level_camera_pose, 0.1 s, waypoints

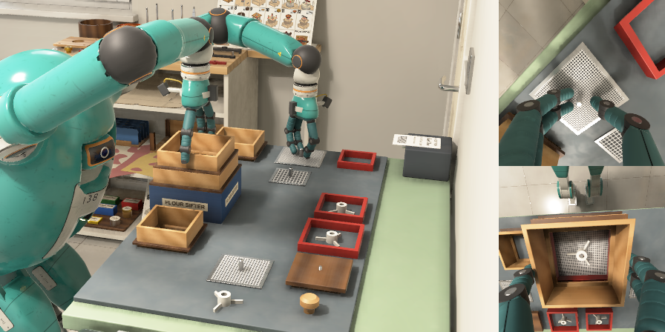R -105 539 1432, 0 100 -2, 25 2 97, 126, tips 0 -75 145, 12 68 146, -12 68 146. L 144 656 1716, 0 100 0, 51 0 -86, 24, tips 0 21 145, 12 -20 146, -12 -20 146. Base. Camera 688, 0 38 93, 100 -1 0
R474635608500600498525502597126t500500500i500500500m500500500 L536664679500600500551500414024t500500500i500500500m500500500 B500500500

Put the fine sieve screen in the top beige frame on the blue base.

R474635608501600499525501597112t500528507i500479503m500475504 L536664679500600500551500414000t500486498i500510499m500510499
